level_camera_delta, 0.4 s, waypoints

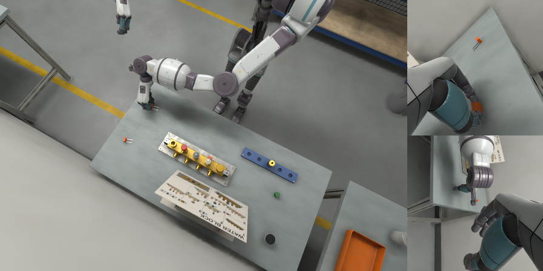R -422 952 901, -47 87 -17, 35 1 -94, 48, tips 22 24 153, 30 92 155, 6 92 154. L -287 1196 556, 22 97 -11, 23 6 97, 6, tips 21 -39 153, 24 -76 154, 9 -53 86. Camera 1219, 2 95 30, 100 -2 0

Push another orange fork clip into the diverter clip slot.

Rt500500500i500500500 L523470482500516500494t504472490i505527489m500500495
